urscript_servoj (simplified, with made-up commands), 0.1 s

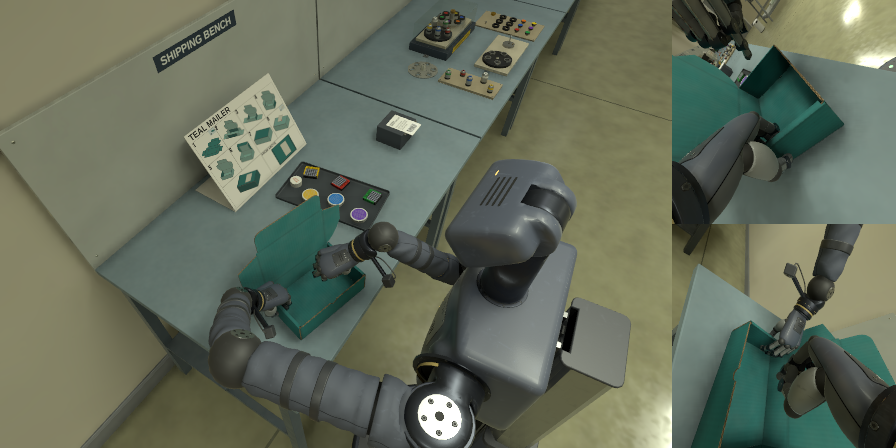R joints 3 13 -21 135 -164 83 153, 436 -97 143, 36 -12 -93, 60 79 13, 0, tips 22 46 82, 16 52 126, 6 43 78, -10 40 70, -23 38 64. L joints 91 11 -138 69 -11 34 73, 537 8 34, 11 -4 -99, 32 95 -1, 5, tips 15 -41 122, 21 -61 125, 4 -62 125, -12 -63 122, -27 -63 109. Torso joints 796. Base. Camera 107 454 1152, 30 -56 -77, -88 -47 -1
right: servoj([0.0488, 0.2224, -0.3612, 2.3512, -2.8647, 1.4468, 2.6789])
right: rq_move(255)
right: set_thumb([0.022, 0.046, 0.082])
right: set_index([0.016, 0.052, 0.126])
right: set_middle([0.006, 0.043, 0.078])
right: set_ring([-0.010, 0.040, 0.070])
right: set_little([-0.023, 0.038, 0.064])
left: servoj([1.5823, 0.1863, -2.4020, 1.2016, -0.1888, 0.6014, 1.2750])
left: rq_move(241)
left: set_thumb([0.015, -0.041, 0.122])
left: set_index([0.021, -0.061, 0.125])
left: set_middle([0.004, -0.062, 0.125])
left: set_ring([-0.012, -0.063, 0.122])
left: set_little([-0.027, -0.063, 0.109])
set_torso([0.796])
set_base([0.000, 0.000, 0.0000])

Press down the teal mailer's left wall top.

right: servoj([0.0762, 0.2389, -0.4054, 2.3232, -2.8600, 1.4242, 2.7248])
right: set_thumb([0.022, 0.045, 0.081])
right: set_index([0.016, 0.051, 0.125])
right: set_middle([0.007, 0.043, 0.074])
right: set_ring([-0.010, 0.040, 0.066])
right: set_little([-0.022, 0.038, 0.059])
left: servoj([1.5752, 0.1838, -2.4037, 1.1946, -0.1893, 0.6047, 1.2739])
left: rq_move(255)
left: set_thumb([0.017, -0.050, 0.119])
left: set_index([0.021, -0.056, 0.124])
left: set_middle([0.004, -0.058, 0.124])
left: set_ring([-0.012, -0.060, 0.121])
set_base([0.000, 0.000, 0.0001])
